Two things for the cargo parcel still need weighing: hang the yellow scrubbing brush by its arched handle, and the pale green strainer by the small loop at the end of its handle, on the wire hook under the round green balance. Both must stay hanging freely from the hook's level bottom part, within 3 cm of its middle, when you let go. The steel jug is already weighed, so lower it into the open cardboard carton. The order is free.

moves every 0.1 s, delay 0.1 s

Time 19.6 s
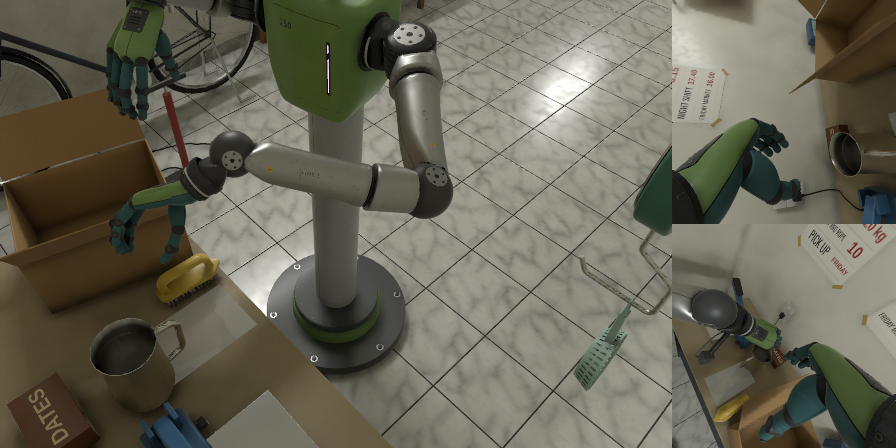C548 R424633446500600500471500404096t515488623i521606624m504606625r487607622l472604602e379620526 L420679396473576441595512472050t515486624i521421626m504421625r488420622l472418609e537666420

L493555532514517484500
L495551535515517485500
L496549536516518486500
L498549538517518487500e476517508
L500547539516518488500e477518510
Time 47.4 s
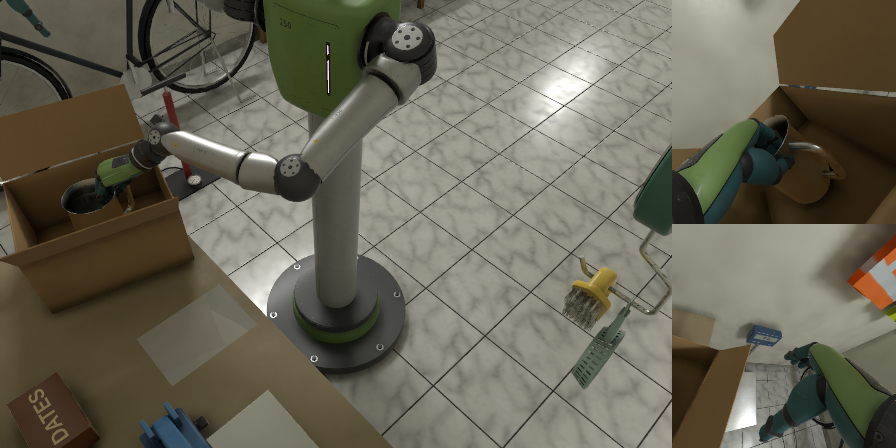C548 R326653528500600500403500477096t515488623i521606624m504606625r487607622l472604602e365646605 L368731482473596493595528517000t521452622i521440625m506450625r488448620l472437608e480686449

L500504501t499501500i499499500m500499500r500499500l500499500
L500505500t499501500i500498500m500498500r500498500l500498500
L501501500t499502500m500498500r500497500l500497500
L501495500t499502500i500498500m500497500r500497500l500497500
L500484500t496513501i500492499m500490500r500490501l500491500
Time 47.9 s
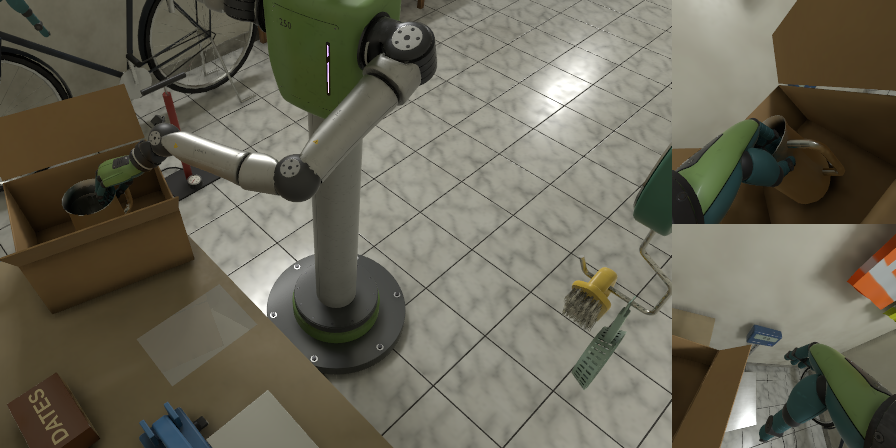C548 R326653528500600500403500477096t515488623i521606624m504606625r487607622l472604602e365646605 L368732482473596493595528516000t522455622i520437626m505447626r488446620l472435608e480687450

L500474500t494521502i501485499m500487499r500490501l500488500e497483494
L501465499t495521502i501484500m499483500r500486501l500487501
L502457500t497514501i501492500m499487500r500489500l501493500
L501452501i500501500r500491500l500497500e496471492
L500449502t499503500i500504500l500501500e494457492
